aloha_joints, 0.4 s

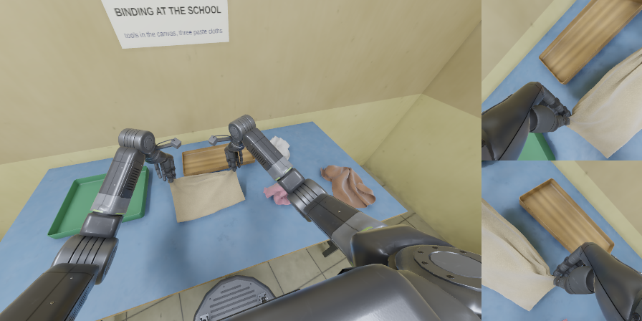R joints 45 12 -30 79 30 -97 19, 530 -120 124, -36 -1 -93, 92 18 -36, 0, tips 15 40 126, 22 53 126, 4 51 126, -13 47 121, -27 48 109. L joints 46 12 -28 79 29 -99 18, 535 134 135, -36 1 -93, -92 17 36, 0, tips 15 -41 126, 23 -50 126, 3 -49 126, -13 -47 122, -28 -49 109. Torso joints 371. Base. Camera 71 -22 664, 66 -19 -73, -27 -96 0
[0.806, 0.216, -0.492, 1.381, 0.514, -1.725, 0.309, 0.00, 0.015, -0.041, 0.126, 0.023, -0.050, 0.126, 0.003, -0.049, 0.126, -0.013, -0.047, 0.122, -0.028, -0.049, 0.109, 0.793, 0.209, -0.529, 1.382, 0.517, -1.700, 0.339, 0.00, 0.015, 0.040, 0.126, 0.022, 0.053, 0.126, 0.004, 0.051, 0.126, -0.013, 0.047, 0.121, -0.027, 0.048, 0.109, 0.371, 0.000, 0.000, 0.000]

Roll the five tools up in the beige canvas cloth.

[0.890, 0.212, -0.542, 1.235, 0.554, -1.651, 0.292, 0.00, 0.017, -0.061, 0.119, 0.020, -0.040, 0.122, 0.004, -0.044, 0.123, -0.013, -0.047, 0.122, -0.027, -0.049, 0.109, 0.854, 0.221, -0.595, 1.278, 0.570, -1.625, 0.344, 0.00, 0.017, 0.059, 0.119, 0.020, 0.040, 0.121, 0.005, 0.046, 0.124, -0.013, 0.047, 0.121, -0.027, 0.049, 0.109, 0.371, 0.000, 0.000, 0.000]
